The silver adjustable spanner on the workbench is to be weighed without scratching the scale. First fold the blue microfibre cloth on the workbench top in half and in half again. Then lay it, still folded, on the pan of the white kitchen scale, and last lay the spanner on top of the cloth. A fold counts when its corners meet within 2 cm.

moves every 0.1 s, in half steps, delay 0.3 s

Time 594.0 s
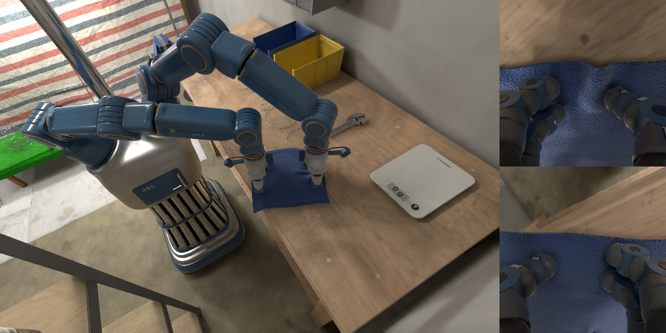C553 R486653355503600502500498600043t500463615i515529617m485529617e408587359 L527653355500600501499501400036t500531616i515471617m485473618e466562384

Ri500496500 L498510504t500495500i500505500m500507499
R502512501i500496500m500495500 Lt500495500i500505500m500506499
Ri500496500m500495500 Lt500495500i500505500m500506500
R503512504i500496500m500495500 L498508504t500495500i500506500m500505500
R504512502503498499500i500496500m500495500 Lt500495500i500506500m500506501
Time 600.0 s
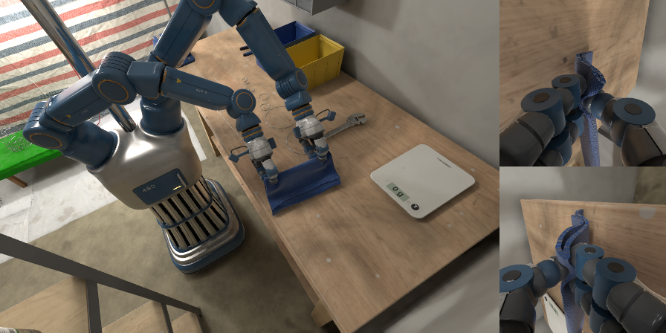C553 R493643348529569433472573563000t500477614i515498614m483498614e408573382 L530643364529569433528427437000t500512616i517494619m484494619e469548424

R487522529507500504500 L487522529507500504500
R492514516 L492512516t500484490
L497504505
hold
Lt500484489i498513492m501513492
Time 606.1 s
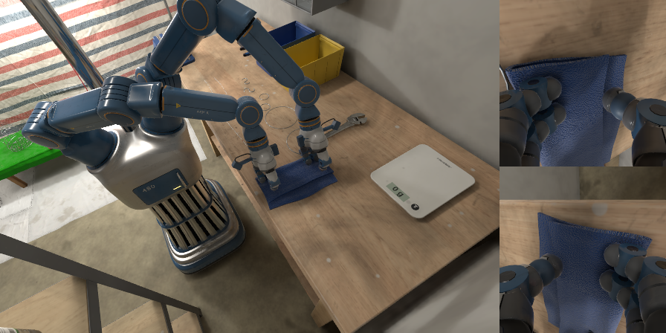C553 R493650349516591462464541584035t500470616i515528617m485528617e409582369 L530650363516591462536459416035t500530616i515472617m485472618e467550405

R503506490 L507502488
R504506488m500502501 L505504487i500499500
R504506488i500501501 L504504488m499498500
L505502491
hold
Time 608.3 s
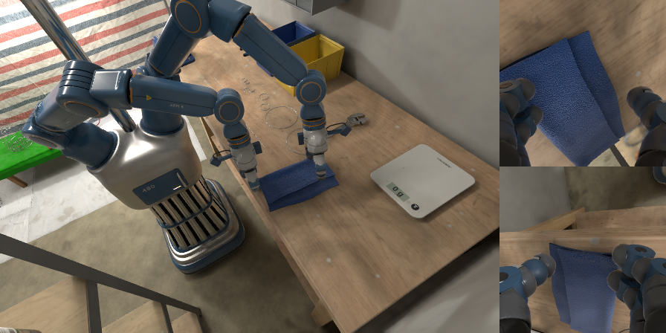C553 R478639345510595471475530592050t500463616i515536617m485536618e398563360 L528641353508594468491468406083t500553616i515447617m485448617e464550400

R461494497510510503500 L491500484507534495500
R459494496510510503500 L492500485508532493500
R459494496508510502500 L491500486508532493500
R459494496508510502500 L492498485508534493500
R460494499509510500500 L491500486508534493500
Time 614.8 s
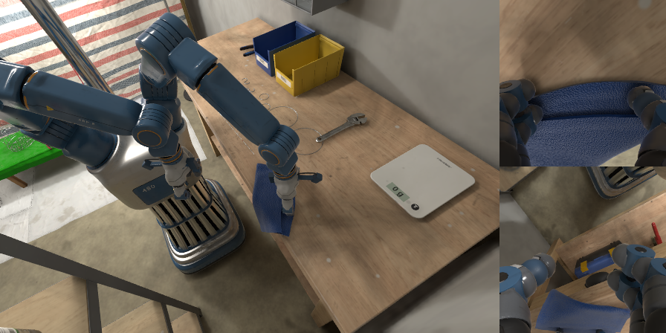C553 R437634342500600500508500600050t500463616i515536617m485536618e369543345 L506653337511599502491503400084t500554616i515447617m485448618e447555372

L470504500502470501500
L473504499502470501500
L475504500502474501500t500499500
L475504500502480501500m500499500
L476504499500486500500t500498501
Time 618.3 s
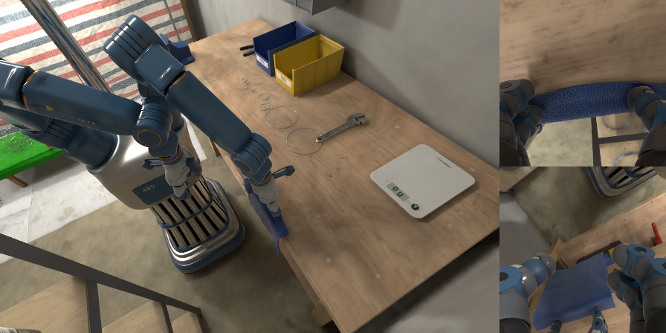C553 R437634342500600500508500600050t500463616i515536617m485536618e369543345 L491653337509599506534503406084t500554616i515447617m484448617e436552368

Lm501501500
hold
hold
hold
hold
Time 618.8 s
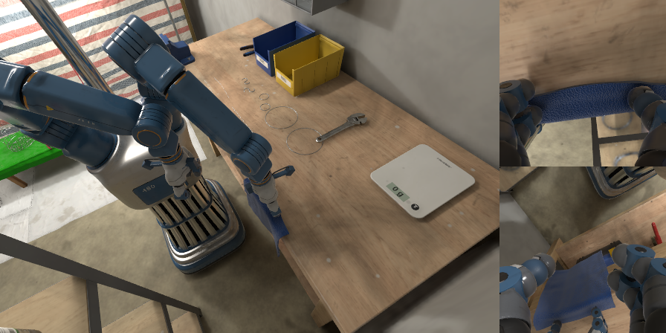C553 R437634342500600500508500600050t500463616i515536617m485536618e369543345 L491653337509599506534503406084t500554616i515447617m485448617e436552368

hold
hold
hold
Lm500501501
hold
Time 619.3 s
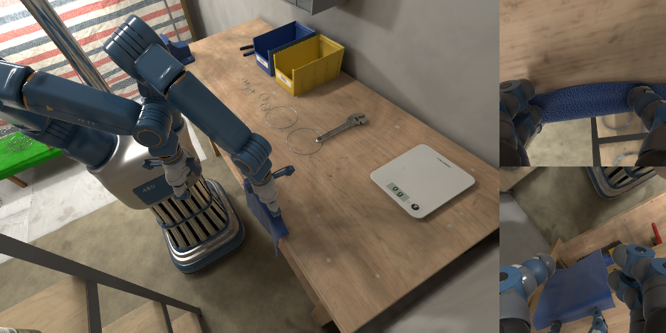C553 R437634342500600500508500600050t500463616i515536617m485536618e369543345 L491653337509599506535503406084t500554616i515447617m485448617e436552368

hold
hold
hold
hold
hold
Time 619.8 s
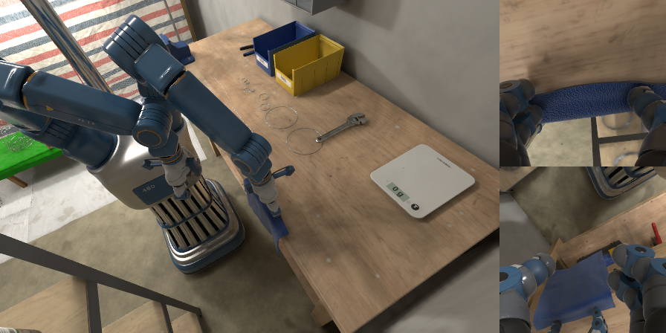C553 R437634342500600500508500600050t500463616i515536617m485536618e369543345 L491653337509599506535503406083t500554616i515447617m485448618e436552368

hold
hold
Lm500501500
L503506504
L510506507
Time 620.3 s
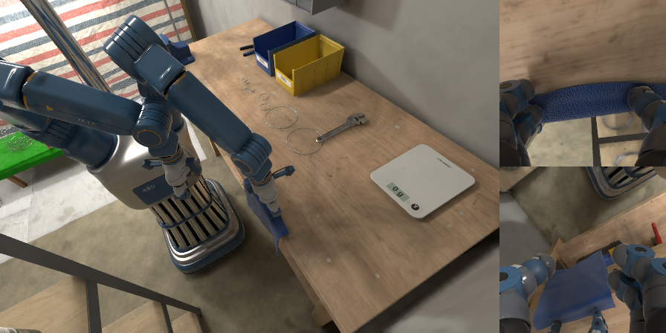C553 R437634342500600500508500600050t500463616i515536617m485536618e369543345 L491653337509599506535503406083t500554616i515447617m485448618e436552368

L516506513502502501500
L523506517m501501500
L526506516502502501500
L527506517
L530506520503504499500
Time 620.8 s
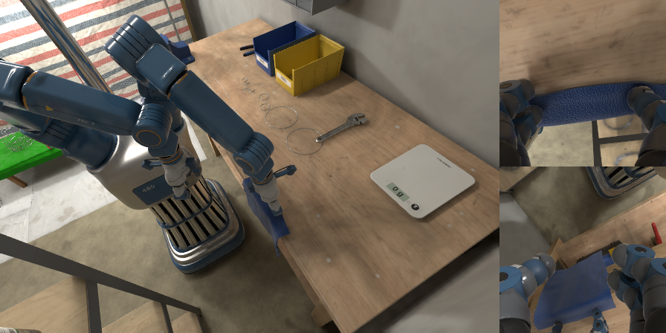C553 R437634342500600500508500600050t500463616i515536617m485536618e369543345 L493653338509599506533503406083t500553616i515447617m484448618e438553368

L534504522503506499500m502500500
L534504520502506501500
L536504521502506501500t500499501
L536504521502508501500
L538504522502508501500m500499500
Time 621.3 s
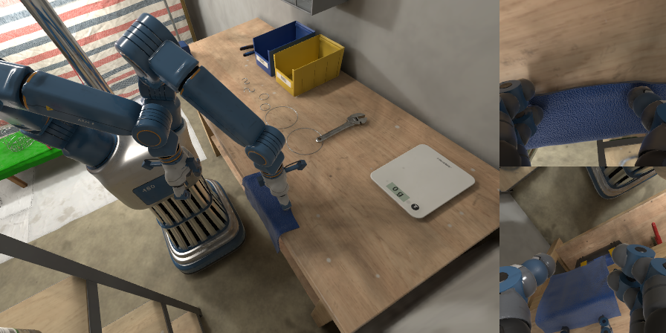C553 R437634342500600500508500600050t500463616i515536617m485536618e369543345 L501653342509599506530503405082t500553616i515447617m485448617e443554371

L539506525503510499500t500499500
L539506525501510498500t500499500
L539504525502510501500
L540504523502512501500t500499500
L539506521503512499500
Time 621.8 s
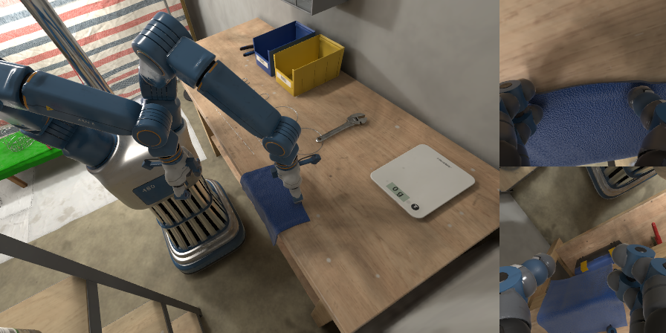C553 R437634342500600500508500600050t500463616i515536617m485536618e369543345 L511653347510599505521503402083t500554616i515447617m485448617e450555374

L538506522503512499500
L536506521502514501500
L535504523502514501500t500499500
L534504522502512501500
L531506519501510498500m500499500
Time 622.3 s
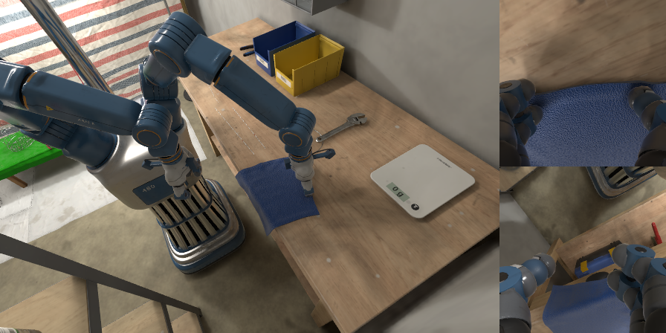C553 R437634342500600500508500600050t500463616i515536617m485536618e369543345 L521653352510599504510503401084t500554616i515447617m485448617e457558378

L527506517501510498500
L527504517503510499500t500498500
L526506516502510501500
L520506513502510501500
L515504510
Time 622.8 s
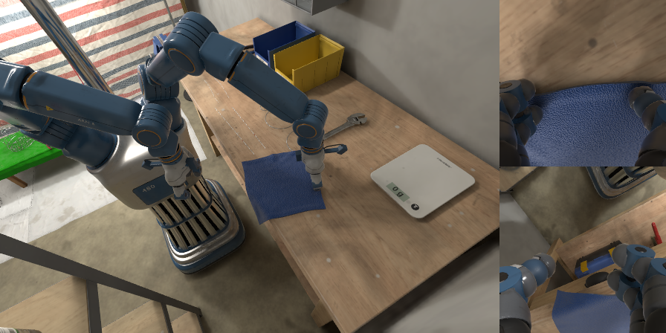C553 R437634342500600500508500600050t500463616i515536617m485536618e369543345 L528653357511599503499503400084t500554616i515447617m485448617e462560381

L510506507501502498500
hold
L501504503502500501500
hold
Lm501499500
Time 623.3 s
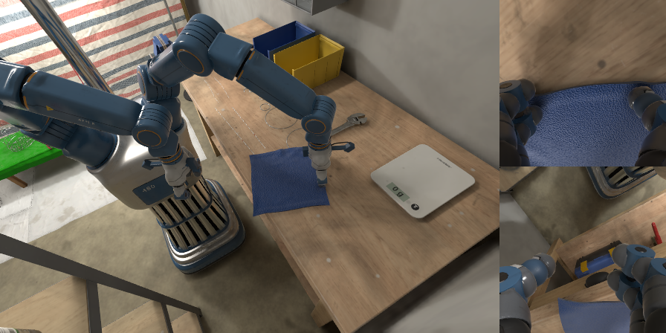C553 R437634342500600500508500600050t500463616i515536617m485536618e369543345 L532653359511599502493503400084t500554616i515447617m484448617e464561382

Lt500496501i500502500m501501500
L500488504t500492500i500507500m500507500
R505500503 L498466504t500487500i500512500m500512500
R528502510500498500500 L494458499501498503500t500488500i500512500m500512500
R558508519501496498500 L488464498500496504500t500489500i500512500m500512500
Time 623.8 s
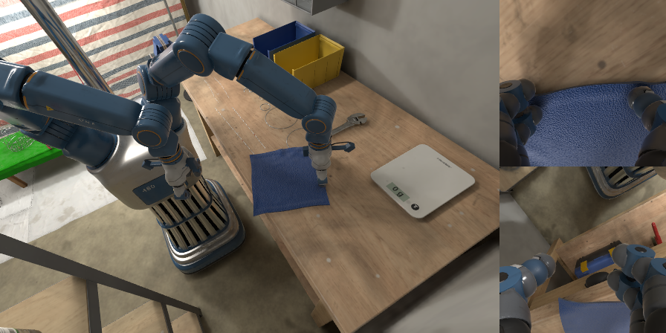C553 R437634342500600500508500600050t500463616i515536617m485536618e369543345 L532652359510599503493504400080t500552616i515449617m485449617e464561382

R577512525503494499500 L484474496501496507500t500496500i500503500m500503500
R581512527502494501500 L484482496500494509500t500499500i500501500m500501500
R580512529503494499500 L482486495500494509500t500498500i500504500m500504500
R580512529 L484488496500496509500t500494499i500505499m500505499
R581512527501496498500 L488490498499496506500t500499500i500501500m500501500
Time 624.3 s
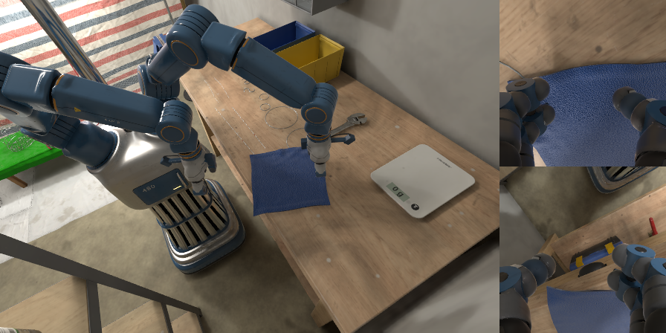C553 R452636346499600501504499600050t500463616i515536617m485536618e381551347 L529644358505600503497503400056t500539616i515460618m485460617e461557384

R583512528 L492494498500496504500t500498500i500502500m500502500
R581512527 L494496499t500501500
R577510525
R562508519
R546506515
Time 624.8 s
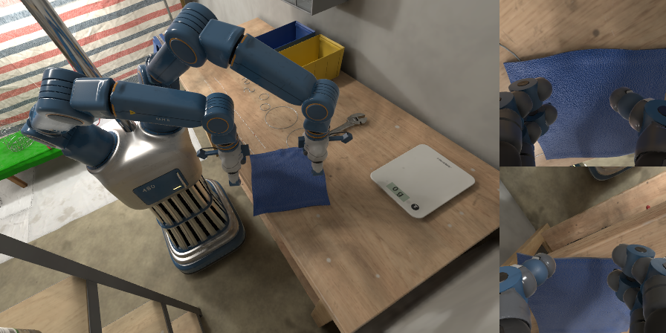C553 R475640354500600503501497600050t500463616i515536617m485536618e399568355 L526642358500600503500503400051t500537616i515463617m485463617e461556384

R525502509
hold
hold
hold
R500500500
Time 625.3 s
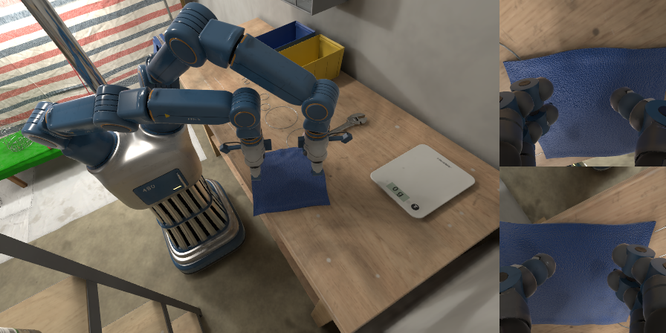C553 R485641357500600502501498600050t500463616i515536617m485536618e408582363 L526642358500600503500503400050t500537616i515464617m485464617e461556384

R501506498500498500500 L500504500
R504518493501494498500 L501516498498496499500
R507530488502492496500 L504528497497492501500
R505538487500492496500 L504536497499494502500
R503540490 L503536499500496500500
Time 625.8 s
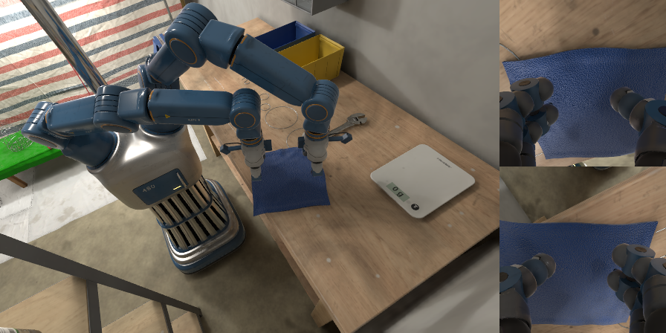C553 R485643357501600503499497600050t500463616i515536617m485536618e408583362 L526643357500600503501503400050t500537616i515464617m485464617e461557384

R503532495501498498500 L500530500
R500520500 L499520502
R499508502
R500502500
R500500500
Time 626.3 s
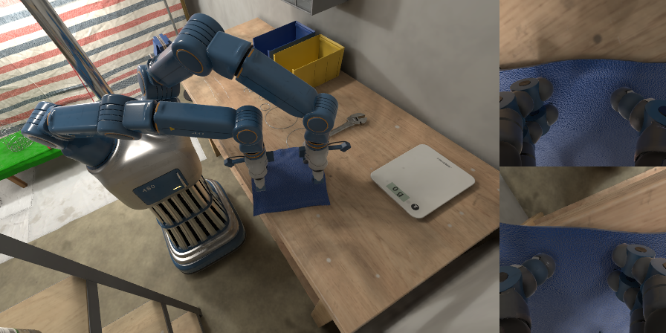C553 R486652354503600504495497600050t500463616i515536617m485536618e408587360 L527652357500600502504502400050t500537616i515464617m485464617e464562382

L500500500
R499502502 L500502500
R499508502 L500506500
R500512500 L499508502
R500514500 L499506502
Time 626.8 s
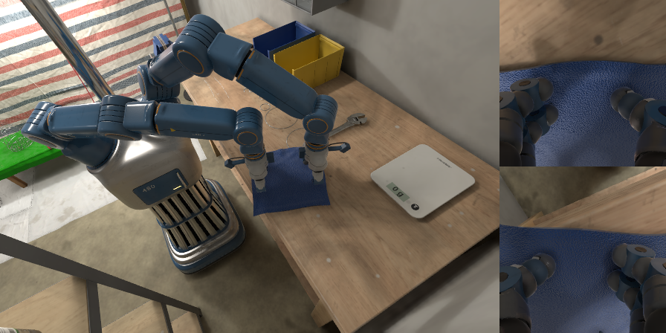C553 R486652354503600503495497600050t500463616i515536617m485536618e409587360 L527652357500600502504502400050t500537616i515464617m485464617e464562382

R499516502
R499514502 L500504500
R499510502
Lt500499501
Rt500499501
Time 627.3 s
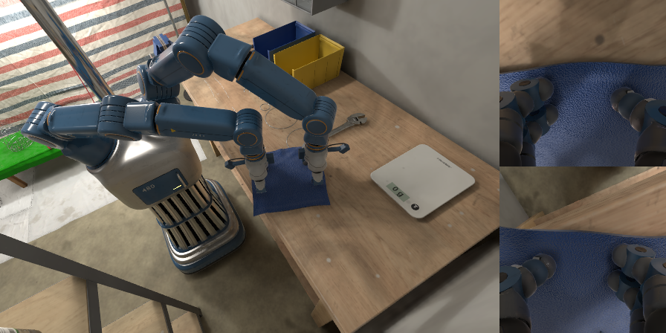C553 R486653354503600502495498600050t500463615i515536617m485536618e409588360 L527653357500600502504502400050t500537616i515464617m485464617e464562381

Rm499499499 Li501500500
Ri501500500
Rt500504501i500495500m500495500 Lt500495500i500505500m500504500
Rt500505500 L500506500t500494500m500505500
Li500505500
R499510502t500501500i500495500m500495500 Lt500494500i500505500m500505500
R498508504504500500500i500495500m500495500 L501506503t500494500i500505500m500505500
Rt500499500i500495500m500495500 Lt500494500i500505500m500505500
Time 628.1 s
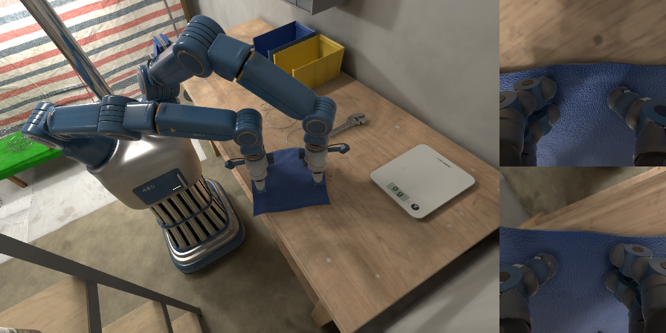C553 R486653354503600502495498600044t500466616i515532617m485532618e409588360 L527653357500600502504501400043t500533616i515468617m485468617e464562382

Ri500495500m500495500 L501506503504498502500t500494500i500505500m500505500
R499510502i500495500m500494500 Lt500494500i500505500m500505500
R500510500504500500500i500495500m500494500 Lt500494500i500505500m500505500
Ri500495500m500494500 L499508502t500494500i500505500m500505500
R501510503i500495500m500494500 L499506502503500499500t500494500i500506500m500505500
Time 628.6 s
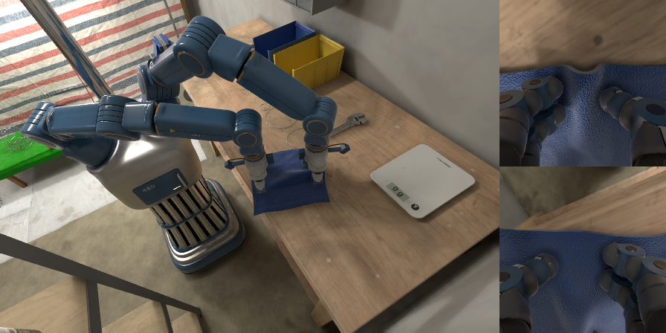C553 R486653354504600503495497600039t500465616i515526617m485526618e408587360 L527653357500600502505502400030t500526616i515474618m485473617e464563381

Ri500495500m500494500 L499506502t500494500i500506500m500505500
R501510503503498499500i500495500m500494500 Lt500494500i500506500m500506500
R504510502i500494500m500493500 L499506502t500494500i500506500m500506500
Ri500494500m500493500 L499508502t500495500i500506500m500506500
Ri500494500m500492502 L499508502t500495500i500507502m500506500
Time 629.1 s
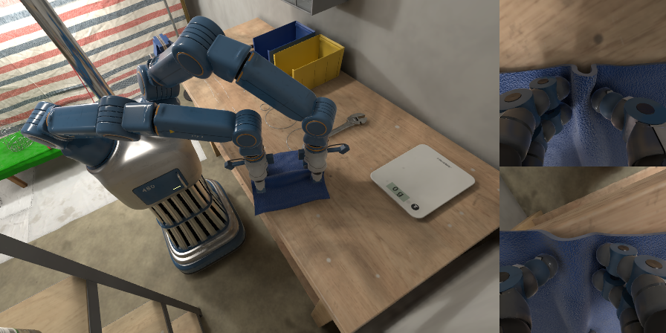C553 R486653354504600504495496600032t500465615i515520618m485519618e408587359 L527653357500600503505503400015t500518616i515481618m485480618e464562381

R502510501503500499500i500493502m500492501 L499506502t500495500i500507502m500507502
R502508501i500493502m500492499 L497506501t500495500i500508501m500507502
R502510501503500499500i500492500m500494498 Lt500494500i500506499m500508500
Lt500494500
Ri499500500 Lt500498498i500504498m499503499
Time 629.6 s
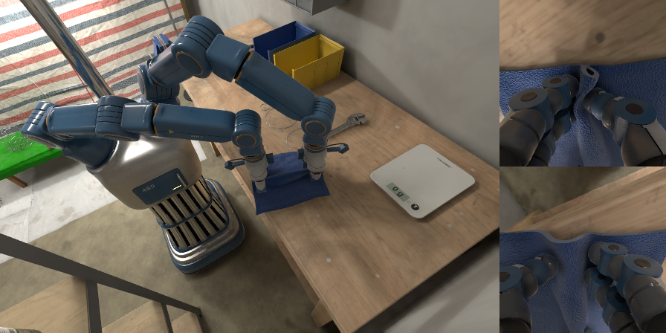C553 R487653354505600505495495600024t500465616i515512620m485510620e408587359 L526653357501600503505503400001t500512617i516489620m485488620e463562381

R503510499i500502501 Lt500495497i499502499
R503510499 Lt500490494i499507497m499508497
Rt500499500 Lt500484490i499512494m499512494
Rt500501500i500501500m500502501 Lt500482488i499514493m499514493
Rt500506499i500496498m500497499
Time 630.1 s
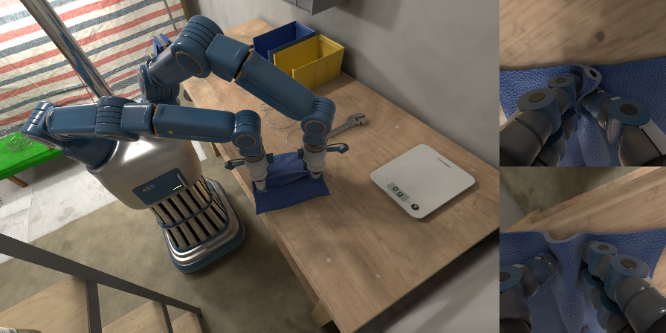C553 R487653355506600506495495600019t500465616i516508619m485506619e408587359 L526653357500600503505503400000t500511618i516490620m486490620e463562381

Rt500512496i499492495m500493496
Rt500514495i499489494m500490494
Rm500491495
hold
Rt500504499m500496497
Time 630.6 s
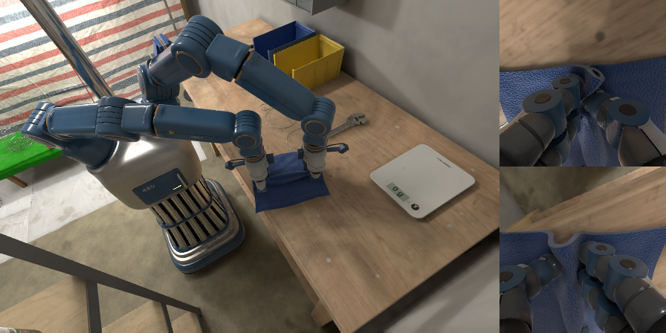C553 R487654354505600506495495600006t500474613i515502616m485502616e408587359 L526653357500600503505503400000t500511618i516492620m485491620e463562381

Rt500506499i501495498m500494496
R500502500 L498508499
R500492500 L498498499
R502478501t500508497i500493495m500492494 L500484500
R502466501 L500470500m500513493
R499462502t500508497i500493495 L500462500
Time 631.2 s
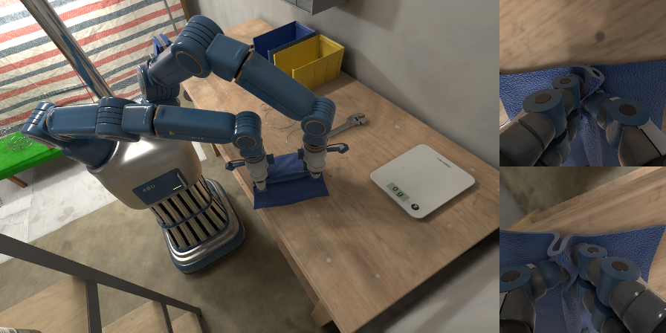C553 R487654354506600506495495600000t500477613i515499615m485499615e408587359 L526653357500600503505503400000t500511618i516492620m485491620e463562381

R499462502 L498462499
R500466500t500508497 L500466500
R500478500 L499478502
L499490502
Rt500508496
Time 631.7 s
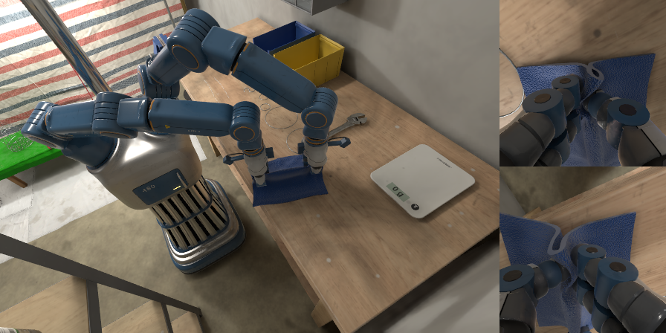C553 R487645354506600506495495600000t500478613i515499615m485499615e407584360 L526645357500600503505503400000t500511618i516492620m485491620e461558383

hold
hold
R499508502 L499508502
R497522505498500504500 L498518504
R497532505497500505500 L497526505
R496534507497500505500 L496528507
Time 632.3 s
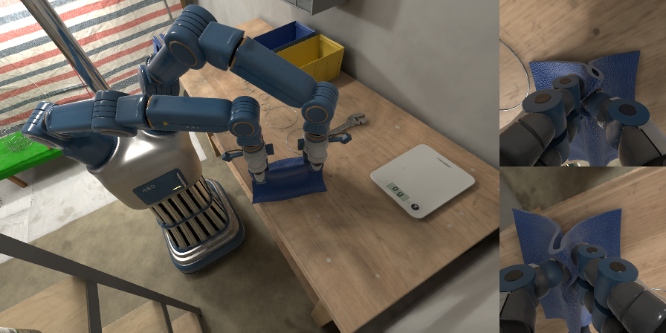C553 R487643354506600506495494600000t500479613i515499615m485499615e407584360 L526643357500600503505503400000t500511618i516492620m485491620e461557383

R496530507497500505500 L496528507
R496528507 L495526504
R498520504498500504500 L498518504
R498510499
L499502502
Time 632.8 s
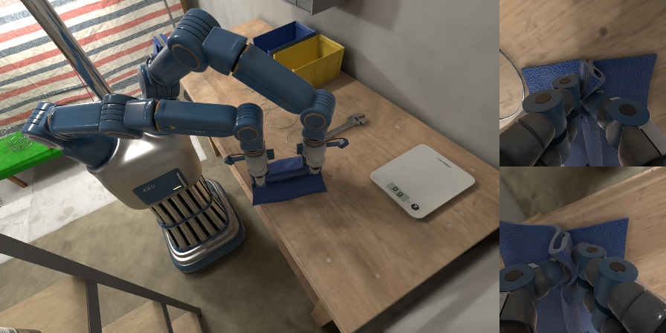C553 R486651356501600504495496600000t500479613i515499615m485499615e409589362 L525650358500600503505503400000t500511618i516492620m485491620e462560382

hold
L500500500
Ri500493495m500493495
Rt500504499i500502500m500502500
Rt500498501i500518503m500518503
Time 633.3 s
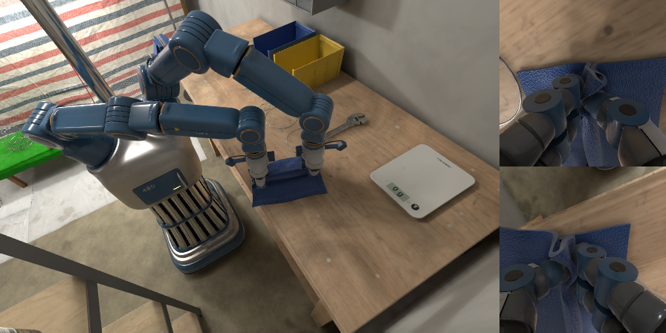C553 R486653356500600503495497600000t500479613i515499615m485499615e410590363 L525652359500600503505503400000t500511618i516492620m485491620e462560382

Rt500494502i500525502m500525502
Rt500493503i500525502m501525502
Rt500493503i500518501
Rt500494503m500510501
Rt500495502
Ri500502500
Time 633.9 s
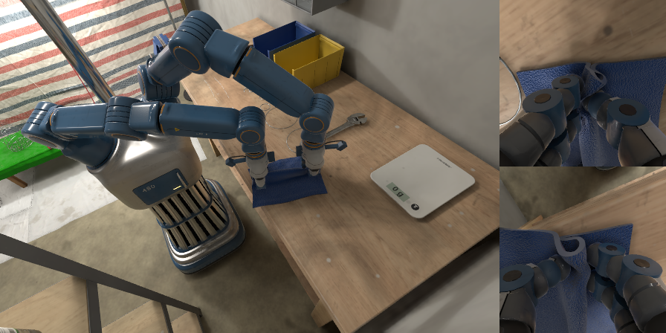C553 R486653356500600503495497600020t500475615i515518617m485519617e410590363 L525652359500600503505503400000t500511618i516492620m485491620e462560382

R500504500t500496501
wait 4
Rt500498500
hold
hold
R500504500
Rt500499501
hold
hold
L500494500
